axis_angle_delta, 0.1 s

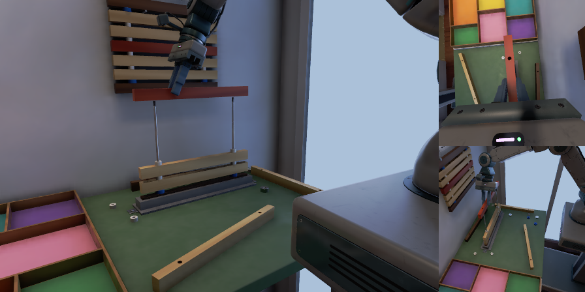R 619 219 300, -4 42 -91, 99 10 0, 17. Base. Camera -103 461 315, 87 -45 -21, -46 -89 -1

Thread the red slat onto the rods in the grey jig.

position: 0.1 -0.1 -0.4; rotation: -0.99 -0.11 0.04 0.1; gripper: 0.0
base: 0.0 0.0 0.0
